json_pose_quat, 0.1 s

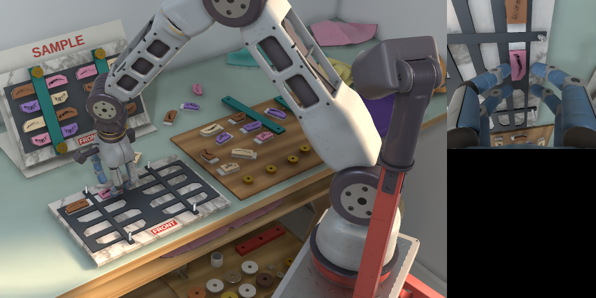R 833 38 45, 8 -14 -99, 90 -41 14, 28, tips 18 -22 146, 18 22 146, -18 21 146, -18 -21 146. Base. Camera 94 1056 1051, 34 -73 -59, -89 -46 5
{"arm": {"position": [0.833, 0.038, 0.045], "rotation": [0.084, 0.839, 0.537, -0.004], "gripper": 0.028, "thumb": [0.018, -0.022, 0.146], "index": [0.018, 0.022, 0.146], "middle": [-0.018, 0.021, 0.146], "ring": [-0.018, -0.021, 0.146]}, "base": [0.000, 0.000, 0.000]}

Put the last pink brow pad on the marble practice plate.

{"arm": {"position": [0.833, 0.035, 0.053], "rotation": [0.083, 0.832, 0.549, -0.007], "gripper": 0.031, "thumb": [0.018, -0.024, 0.146], "index": [0.018, 0.024, 0.146], "middle": [-0.018, 0.024, 0.146], "ring": [-0.018, -0.024, 0.146]}}
